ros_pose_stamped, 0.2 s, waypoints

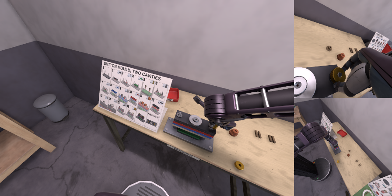R 457 -129 148, 0 0 -100, 69 -73 0, 13, tips 11 22 104, 12 58 105, 6 38 53, -8 36 47, -18 35 43. Base. Camera 123 31 563, 63 30 -72, 43 -90 0
pose: {position: {x: 0.4565, y: -0.1289, z: 0.1484}, orientation: {x: 0.930, y: 0.369, z: 0.001, w: 0.002}}
gripper: {position: 0.0134}
thumb: {thumb_x: 0.0111, thumb_y: 0.0220, thumb_z: 0.1040}
index: {index_x: 0.0121, index_y: 0.0578, index_z: 0.1050}
middle: {middle_x: 0.0055, middle_y: 0.0381, middle_z: 0.0526}
ring: {ring_x: -0.0081, ring_y: 0.0357, ring_z: 0.0468}
little: {little_x: -0.0182, little_y: 0.0350, little_z: 0.0426}
base: {forward: 0.0000, left: 0.0000, turn_left: 0.000}

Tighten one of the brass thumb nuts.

pose: {position: {x: 0.4575, y: -0.1273, z: 0.1491}, orientation: {x: 0.936, y: 0.352, z: 0.002, w: 0.001}}
gripper: {position: 0.0000}
thumb: {thumb_x: 0.0235, thumb_y: 0.0527, thumb_z: 0.0901}
index: {index_x: 0.0177, index_y: 0.0286, index_z: 0.0927}
middle: {middle_x: 0.0055, middle_y: 0.0381, middle_z: 0.0525}
ring: {ring_x: -0.0082, ring_y: 0.0354, ring_z: 0.0470}
little: {little_x: -0.0178, little_y: 0.0345, little_z: 0.0431}
base: {forward: -0.0002, left: -0.0001, turn_left: 0.000}
